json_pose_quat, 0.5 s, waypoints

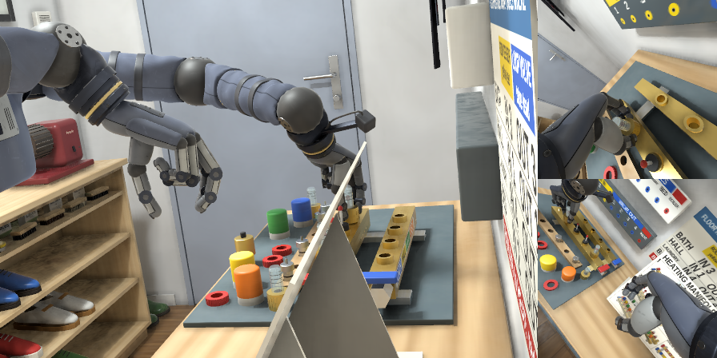R 458 -221 214, 0 1 -100, 98 20 0, 40, tips 15 19 124, 24 74 125, 7 74 125, -10 40 66, -22 39 59. L 651 154 80, 0 0 -100, -40 -92 0, 25, tips 13 -27 124, 23 -66 125, 6 -66 125, -10 -43 56, -22 -42 51. Base. Camera 688 -990 399, -15 97 -21, 98 12 -14
{"right": {"position": [0.458, -0.221, 0.214], "rotation": [0.001, -0.631, -0.776, -0.004], "gripper": 0.040, "thumb": [0.015, 0.019, 0.124], "index": [0.024, 0.074, 0.125], "middle": [0.007, 0.074, 0.125], "ring": [-0.010, 0.040, 0.066], "little": [-0.022, 0.039, 0.059]}, "left": {"position": [0.651, 0.154, 0.080], "rotation": [0.002, -0.979, 0.205, -0.001], "gripper": 0.025, "thumb": [0.013, -0.027, 0.124], "index": [0.023, -0.066, 0.125], "middle": [0.006, -0.066, 0.125], "ring": [-0.010, -0.043, 0.056], "little": [-0.022, -0.042, 0.051]}, "base": [0.000, 0.000, 0.000]}

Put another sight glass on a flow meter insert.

{"right": {"position": [0.458, -0.220, 0.214], "rotation": [0.001, -0.631, -0.776, -0.003], "gripper": 0.041, "thumb": [0.014, 0.019, 0.123], "index": [0.024, 0.075, 0.125], "middle": [0.007, 0.074, 0.124], "ring": [-0.010, 0.041, 0.066], "little": [-0.021, 0.039, 0.059]}, "left": {"position": [0.650, 0.155, 0.078], "rotation": [0.000, -0.756, 0.654, 0.001], "gripper": 0.010, "thumb": [0.016, -0.043, 0.120], "index": [0.022, -0.060, 0.123], "middle": [0.006, -0.060, 0.122], "little": [-0.021, -0.041, 0.051]}}
